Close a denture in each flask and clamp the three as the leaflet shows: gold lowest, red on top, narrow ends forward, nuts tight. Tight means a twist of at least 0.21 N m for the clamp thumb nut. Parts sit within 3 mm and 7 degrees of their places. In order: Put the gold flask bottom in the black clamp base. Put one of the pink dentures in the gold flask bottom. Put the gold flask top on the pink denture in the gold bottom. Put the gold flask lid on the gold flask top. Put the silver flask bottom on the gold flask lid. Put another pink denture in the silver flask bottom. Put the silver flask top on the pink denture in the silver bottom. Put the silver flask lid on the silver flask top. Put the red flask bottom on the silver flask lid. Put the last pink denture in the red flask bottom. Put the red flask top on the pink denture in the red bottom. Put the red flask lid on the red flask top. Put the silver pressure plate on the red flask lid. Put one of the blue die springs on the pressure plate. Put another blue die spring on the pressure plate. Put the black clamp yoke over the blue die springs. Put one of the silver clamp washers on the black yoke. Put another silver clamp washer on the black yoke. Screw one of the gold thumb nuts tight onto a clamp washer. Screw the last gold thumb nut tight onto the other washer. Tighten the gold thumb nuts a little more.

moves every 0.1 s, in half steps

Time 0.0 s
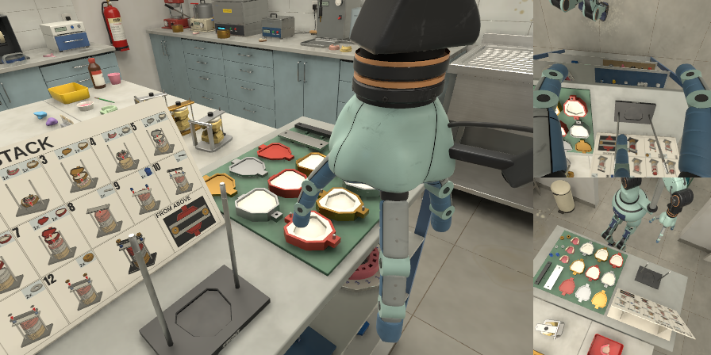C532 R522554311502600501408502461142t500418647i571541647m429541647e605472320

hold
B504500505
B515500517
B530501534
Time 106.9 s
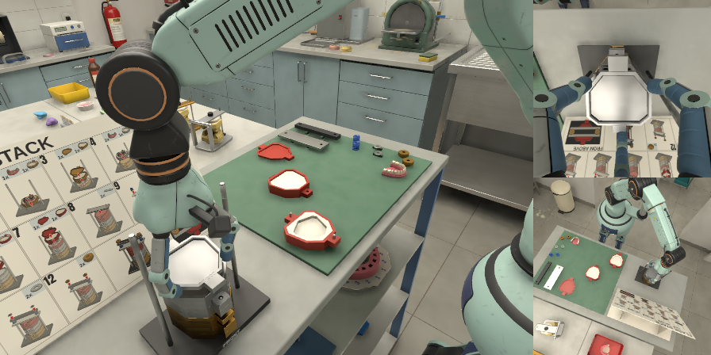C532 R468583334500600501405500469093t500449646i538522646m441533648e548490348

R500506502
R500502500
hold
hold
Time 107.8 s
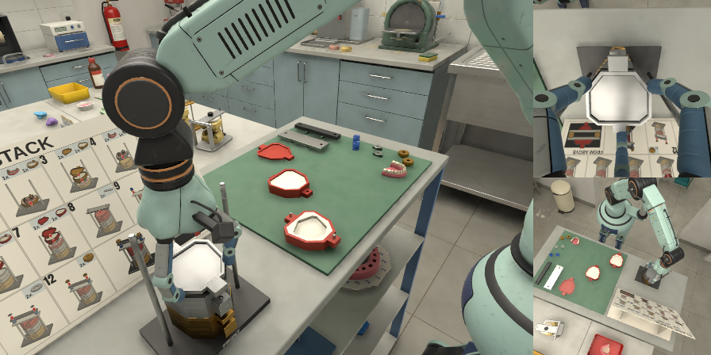C532 R468585334500600501405500469093t500449646i538522646m441533648e548490348

R500512500
R502512500
R502510500
R500508500i459483483m549475492
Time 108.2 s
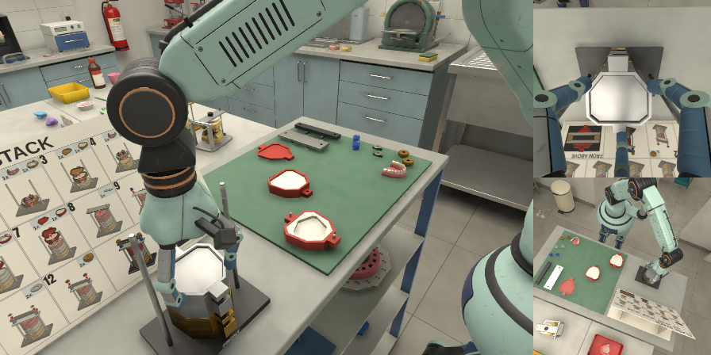C532 R469587334500600501405500469093t500449646i538522646m441533648e548491348

Rt499528494m550474491
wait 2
Rt499520497i470486491m536482498
R500502500t500506500i491496499m511495502
R498500500t500499500i501501500m499501500
R498498502t500497500i503502500m497501500
R498490502t500494500i505503500m496503500
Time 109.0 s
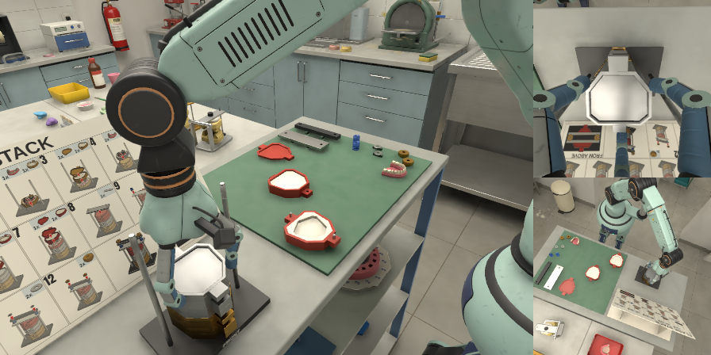C532 R468587334500600501405500469099t500446646i541524646m439535648e547491348

R498480500t500478499i525515499m490506499
R498462500t500477499i526515499
R498444498t500486499i519511499
R500422498t500496501i506504500
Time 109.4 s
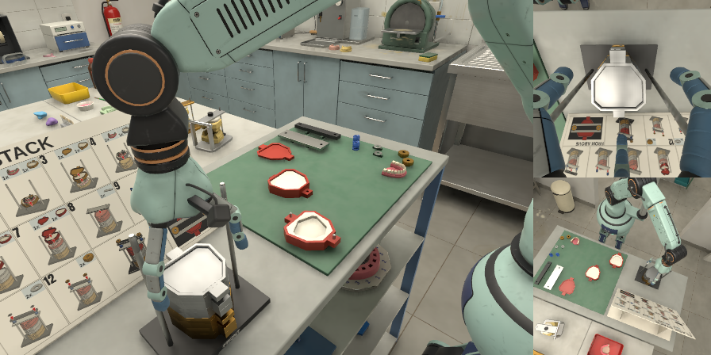C532 R468577334500600501405500469139t500425646i565538646m429541647e549489348

R502406500t500501501m501500500
R504400500m503498500
R506402503i499499500m506497500
R518412518
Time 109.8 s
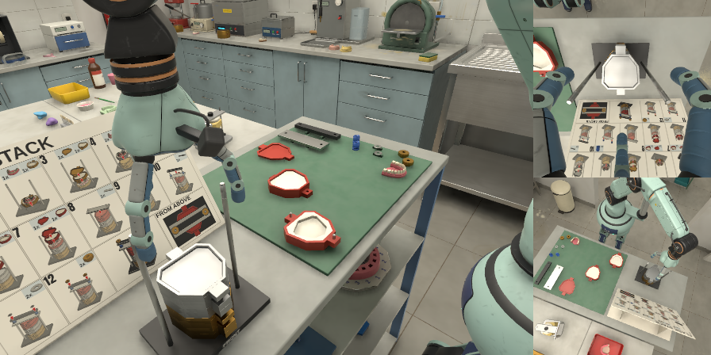C532 R469558334499600501405500469136t500425647i565538647m433539647e554485349

R534428536
R552456555
R565482564
R572498569
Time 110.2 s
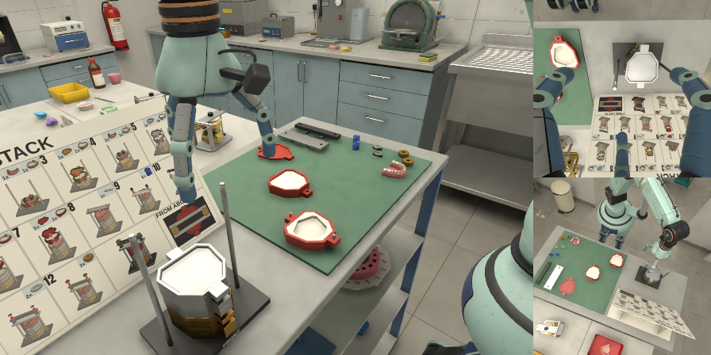C532 R481547346499600500405499469133t500426647i564537647m435537647e566478354

R572508569
R568522569500498498500
R563538562
R554558553
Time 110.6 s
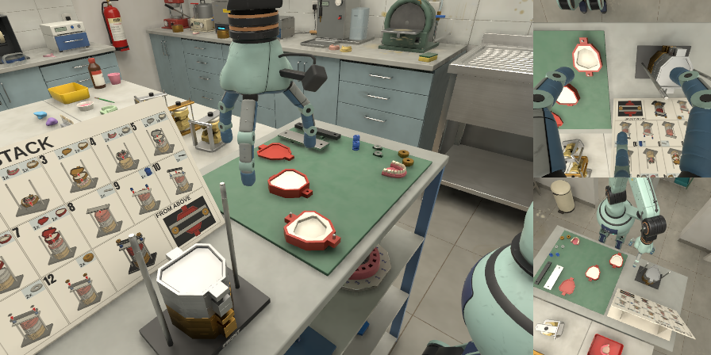C532 R496554361499600500405500468133t500426647i564537647m435537647e580472359

R549574544
R543580540
R542580537
R542580537
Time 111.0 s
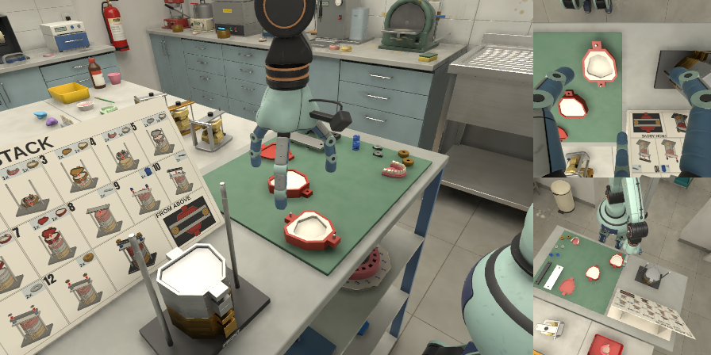C532 R504569369500600500405500468133t500426647i564537647m435537647e583471361

R541582539
R539584539
R538586535
R527576524
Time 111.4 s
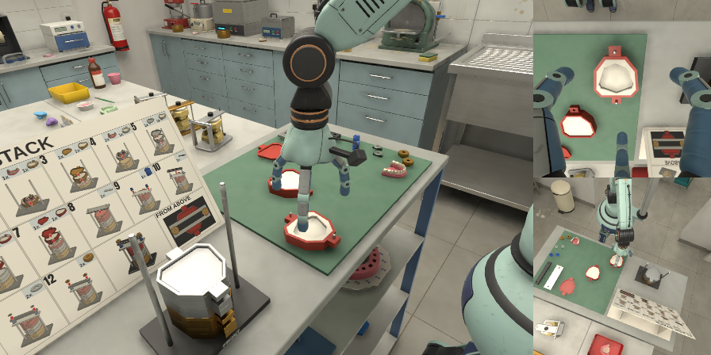C532 R514590378500600500405500468133t500426647i564537647m435537647e580472364

R516566514
R507548507500500500500
R504530502
R502514500
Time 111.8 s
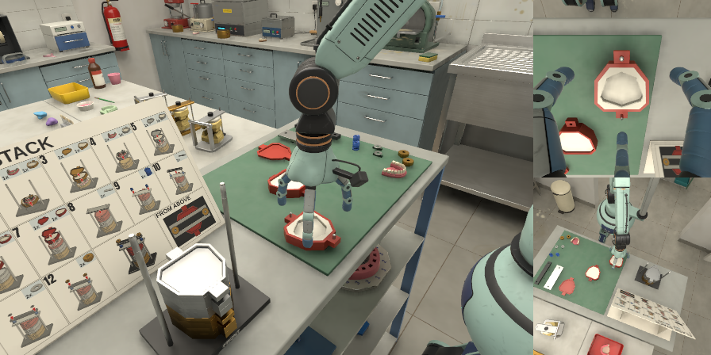C532 R516600379500600500405500468133t500426647i564537647m435537647e575474366

hold
hold
R500514500
R500530502
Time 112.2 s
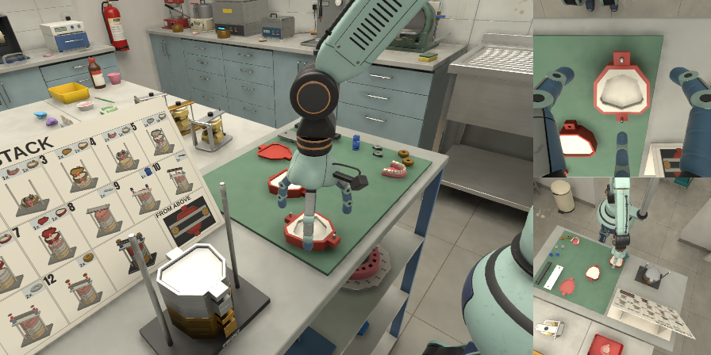C532 R516601379500600500405500468133t500426647i564537647m435537647e574475366

R502534502
R502528502
R500522500
R500516500
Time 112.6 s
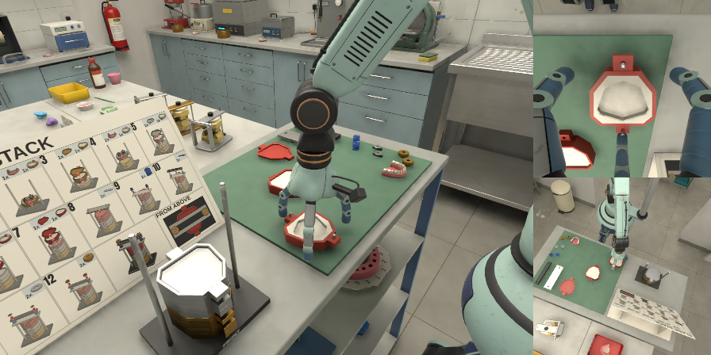C532 R516608379500600500405500468133t500426647i564537647m435537647e570477368

R500508500
R500502500
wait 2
Rt500510500i490494500m510494500
hold
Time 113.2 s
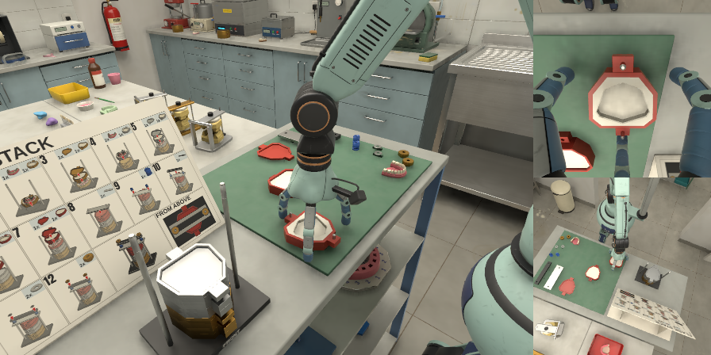C532 R516608379500600500405500468129t500427647i562536647m437536647e569478368

Rt500509500i490494500m510494500
Rt500506500i490494500m499501500
Rt500505500i489494500m497502500
Rt500505500i490494500
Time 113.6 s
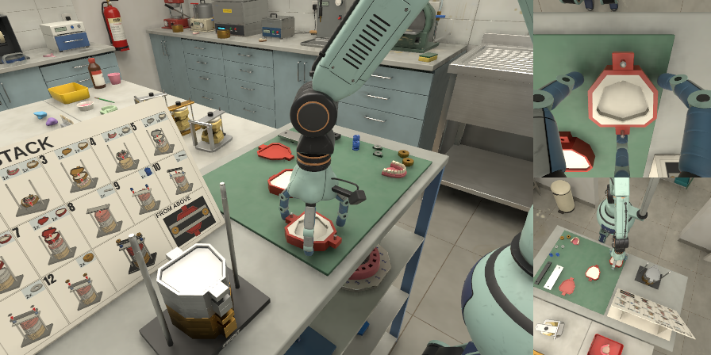C532 R516608379500600500405500468110t500437647i551529647m442534646e569478368

Rt500506500i490494500
Rt500507500i498499500
Rt500508500i501500500
Rt500507500i501501500
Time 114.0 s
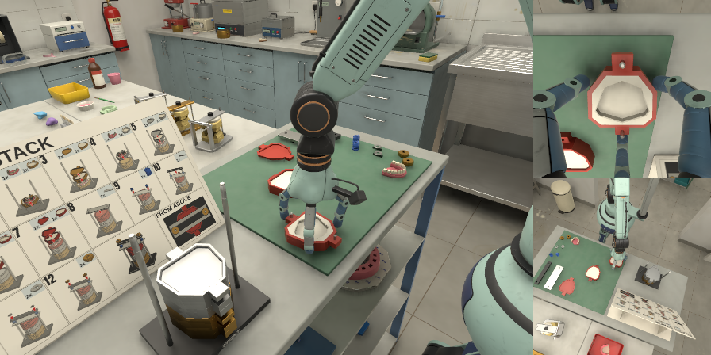C532 R516608379500600500405500468102t500445647i545526647m440535647e569478368

Rt500506500
Rt500493500i499500500m501499500
Rt500506500i482489498m519489502
Rt500521496i466480490m537478498
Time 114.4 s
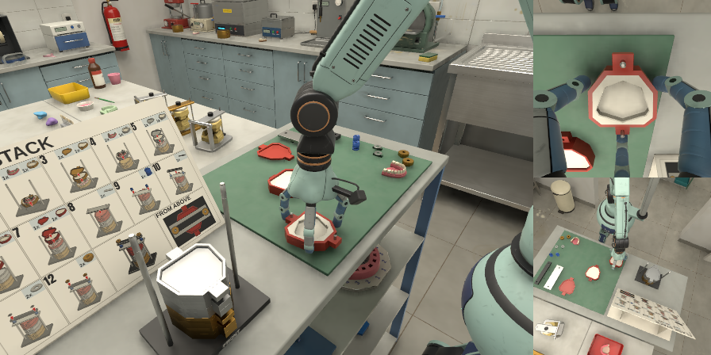C532 R516608379500600500405500468096t500448647i544524647m443532647e569478368

Rt500534492i455474482m549472491
Ri456477482
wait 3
Ri457478483
hold
hold
R500490500
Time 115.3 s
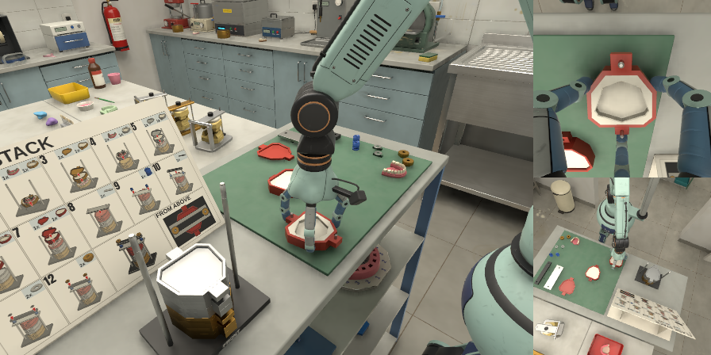C532 R516608379500600500405500468093t500450647i543523646m444532647e569478368

R500480500
R498464500
R496448498t500530493i456479483
R487428488
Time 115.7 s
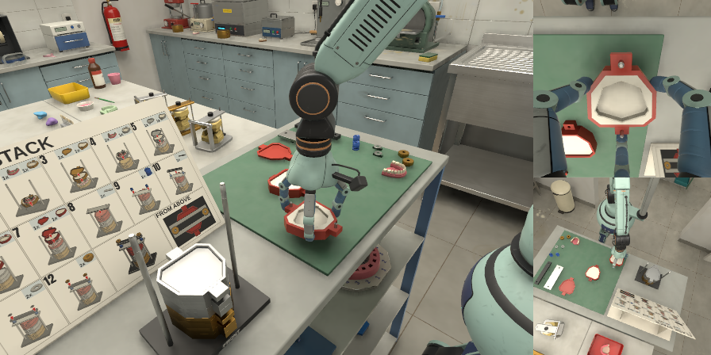C532 R515601379500600500405500468093t500450647i543523646m444532647e574475366

R480416481
R473410472
R468408468
R462404467
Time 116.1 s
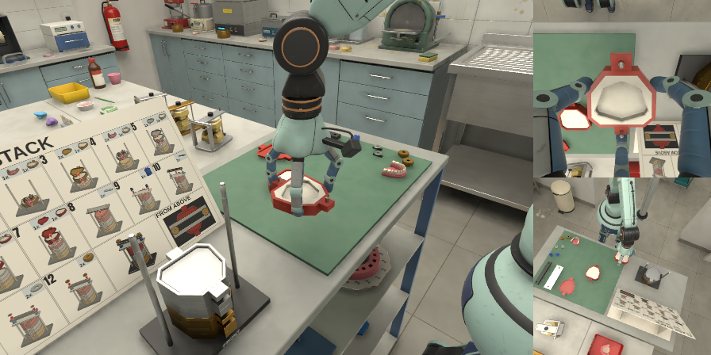C532 R510582374500600500405500468093t500450647i543523646m444532647e582471362

R462406469
R462408467
R460408465
R456408462
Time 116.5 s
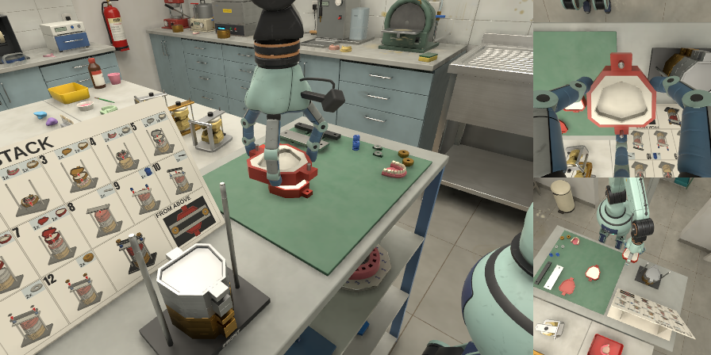C532 R501561366500600500405500468093t500450647i543523646m443532647e583471360

R455412460
R449426453500502500500
R442442444
R433466435i456480483m548475491
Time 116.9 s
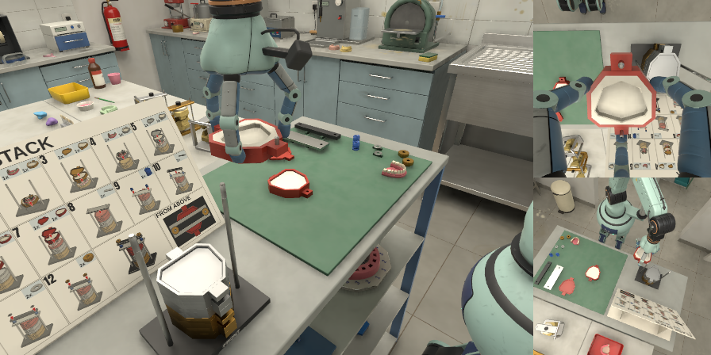C532 R488544354500600501405501469093t500450647i543523646m443532647e576473358

R426488428
R421502426
R424512430
R440540444
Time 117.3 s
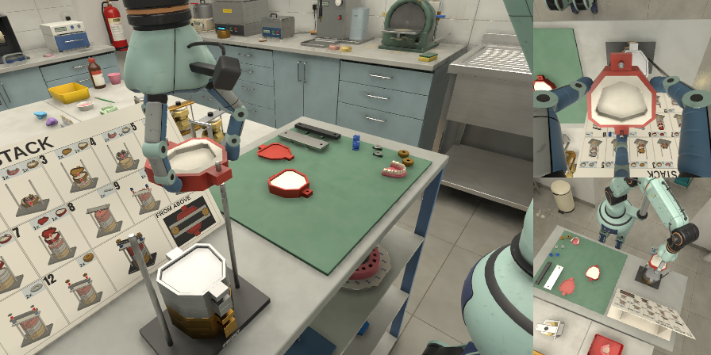C532 R472546339501600501405501469093t500450647i543523646m443532647e559482351

R458570463
R480590481
R497602496500502502500
R504594500
